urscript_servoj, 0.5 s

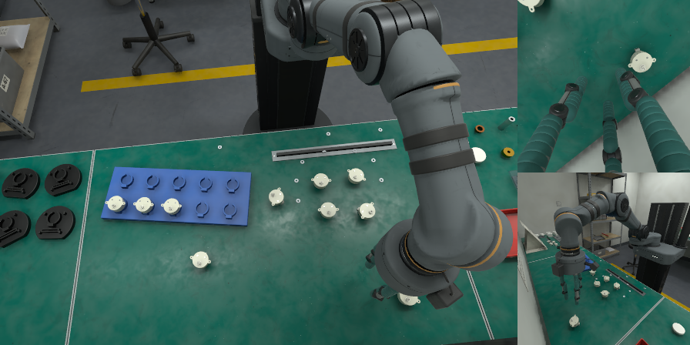R joints 3 -10 51 61 -22 77 -10, 707 52 881, 6 1 -100, 9 100 1, 48. Torso joints 695. Base. Camera 754 -163 1528, -42 0 -91, 10 99 -4
servoj([0.0485, -0.1700, 0.8826, 1.0567, -0.3791, 1.3421, -0.1680])
rq_move(159)
set_torso([0.695])
set_base([0.000, 0.000, 0.0000])

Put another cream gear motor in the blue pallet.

servoj([-0.0767, -0.1159, 1.1368, 0.6672, -0.4414, 1.5030, -0.1563])
